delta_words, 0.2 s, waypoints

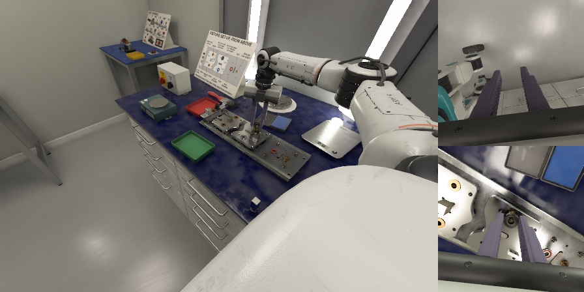R 161 449 623, 0 100 0, 91 0 -41, 27. L -365 308 -40, 0 100 0, -66 0 75, 35. Base. Head -43 43. Camera 512, 0 68 73, 100 0 0

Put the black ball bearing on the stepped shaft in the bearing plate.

R right 1 down 2 away 1 close 5 L right 0 E500500
